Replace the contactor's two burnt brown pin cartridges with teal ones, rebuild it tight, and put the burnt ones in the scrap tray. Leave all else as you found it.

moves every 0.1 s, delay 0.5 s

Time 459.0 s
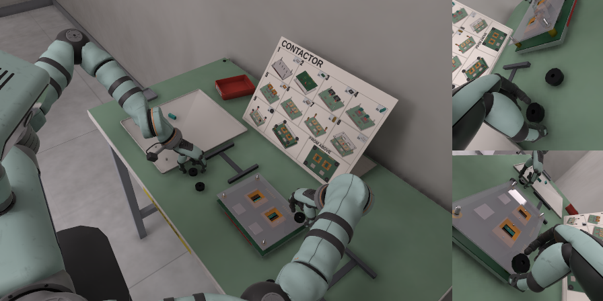C544 R544682380500600499452501588024t513514604i512565605m506537561e514638303 L474693428500600501400500497026t513487605i512434606m505463562e396612464

R498498500500542500500
R499498500500542499500
R499498500500543499500
R499498500500543500500
R500498500500543500500e498490533
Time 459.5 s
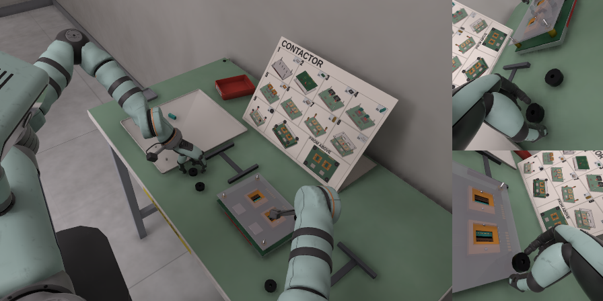C544 R544682379499600499529501596024t513514604i512565605m506537562e515631288 L474693428500600501400500497026t513487605i512434606m505463562e396612463

R500497500499543499500e495489538
R499497499498543499500e493491541
R498497499499538500500
R499499499499528500500
R499498499499517500500
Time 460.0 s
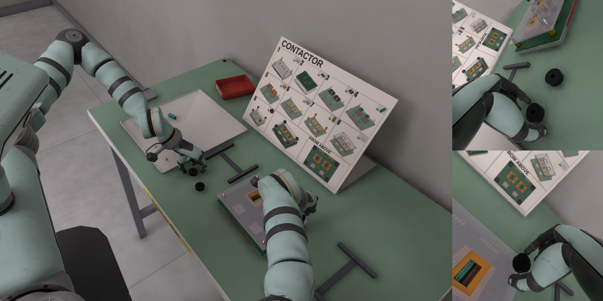C544 R544682379498600501590501544024t513514604i512565605m506537562e515624295 L474693428500600501400500497026t513487605i512434606m505463562e396612463

R499498499499507500500
hold
hold
Rt500503500i500497500
Rt500505500i500495500
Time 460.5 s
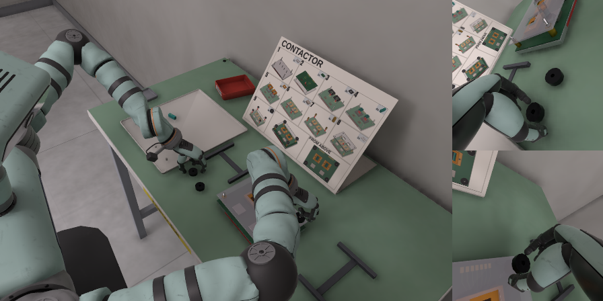C544 R544682379499600501597501475024t513514604i512565605m506537562e512619312 L474693428500600501400500497026t513487605i512434606m505463562e396613464

Ri500495500
Rt500504500i500495500
Rt500504500i500495500
Rt500504500i500495500
Rt500499500i501499500
Rt500505499i501494499m500500499
